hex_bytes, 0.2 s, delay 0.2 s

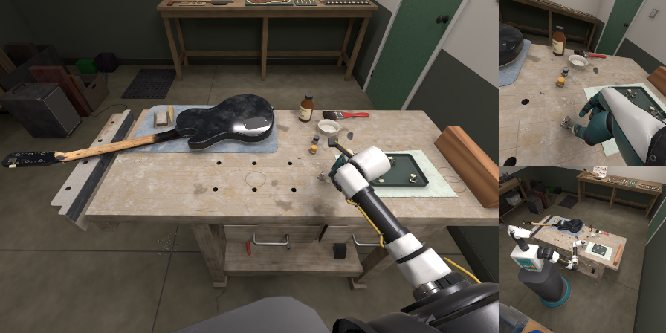R 285 599 519, -29 94 18, 53 0 85, 8, tips 15 31 124, 15 63 125, 7 44 74, -10 40 66, -21 39 59. Base. Head -18 48. Camera 662, 0 74 67, 100 0 0

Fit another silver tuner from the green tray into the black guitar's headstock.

8357F48A5800800800EB6800800800800800800800800800800800800800800800800800800800800
